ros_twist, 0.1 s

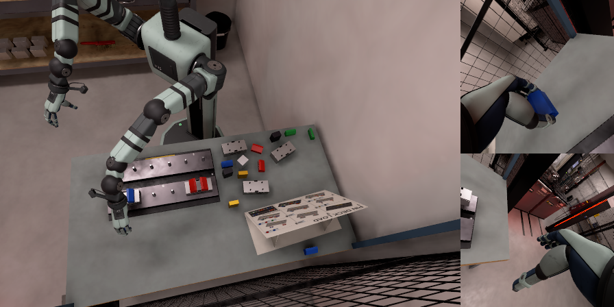R 539 -160 1178, 0 0 -100, 100 0 0, 81, tips 13 -10 103, 18 89 104, 3 90 105, -11 90 102. L 719 263 1044, 1 0 -100, -71 -71 0, 50, tips 13 -8 104, 17 -70 105, 3 -70 105, -11 -63 103. Base. Camera 689 636 2129, -38 -17 -91, -56 82 8

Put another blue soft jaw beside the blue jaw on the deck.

right_twist: {linear: {x: 0.000, y: 0.000, z: 0.000}, angular: {x: 0.00, y: 0.00, z: 0.00}}
right_gripper: {position: 0.081}
right_thumb: {thumb_x: 0.000, thumb_y: 0.000, thumb_z: 0.000}
right_index: {index_x: 0.000, index_y: 0.000, index_z: 0.000}
right_middle: {middle_x: 0.000, middle_y: 0.000, middle_z: 0.000}
right_ring: {ring_x: 0.000, ring_y: 0.000, ring_z: 0.000}
left_twist: {linear: {x: 0.000, y: 0.000, z: 0.000}, angular: {x: 0.00, y: 0.00, z: 0.00}}
left_gripper: {position: 0.035}
left_thumb: {thumb_x: -0.009, thumb_y: 0.046, thumb_z: 0.030}
left_index: {index_x: 0.003, index_y: -0.031, index_z: 0.010}
left_middle: {middle_x: 0.005, middle_y: -0.010, middle_z: -0.001}
left_ring: {ring_x: 0.000, ring_y: 0.000, ring_z: 0.000}
cmd_vel: {linear: {x: 0.000, y: 0.000}, angular: {z: 0.00}}
